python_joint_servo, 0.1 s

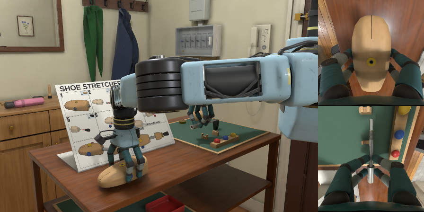R joints 78 67 -82 119 -96 90 76, 399 -263 88, 0 -1 -100, -91 42 0, 2, tips 19 -9 130, 19 9 130, -19 13 131, -19 -14 131. L joints 87 32 -101 82 -90 77 24, 513 143 33, 0 0 -100, 89 -45 0, 72, tips 19 45 131, 19 -44 131, -19 -42 131, -19 43 131. Torso joints 725. Base. Camera 114 791 387, 40 -89 -21, -91 -41 0
right.servo_j([1.360, 1.170, -1.435, 2.071, -1.668, 1.575, 1.325])
right.gripper.move(0.002)
right.move_thumb(0.019, -0.009, 0.130)
right.move_index(0.019, 0.009, 0.130)
right.move_middle(-0.019, 0.013, 0.131)
right.move_ring(-0.019, -0.014, 0.131)
left.servo_j([1.519, 0.552, -1.768, 1.431, -1.571, 1.350, 0.415])
left.gripper.move(0.072)
left.move_thumb(0.019, 0.045, 0.131)
left.move_index(0.019, -0.044, 0.131)
left.move_middle(-0.019, -0.042, 0.131)
left.move_ring(-0.019, 0.043, 0.131)
torso.move(0.725)
base.move(0.000, 0.000, 0.000)

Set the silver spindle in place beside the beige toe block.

right.servo_j([1.409, 0.900, -1.474, 1.986, -1.670, 1.594, 1.517])
right.gripper.move(0.000)
right.move_thumb(0.019, 0.005, 0.124)
right.move_index(0.019, -0.012, 0.120)
right.move_middle(-0.019, -0.008, 0.120)
right.move_ring(-0.019, 0.006, 0.121)
left.servo_j([1.516, 0.487, -1.759, 1.375, -1.567, 1.357, 0.424])
left.gripper.move(0.058)
left.move_thumb(0.019, 0.030, 0.130)
left.move_index(0.019, -0.019, 0.128)
left.move_middle(-0.019, -0.017, 0.128)
left.move_ring(-0.019, 0.018, 0.128)
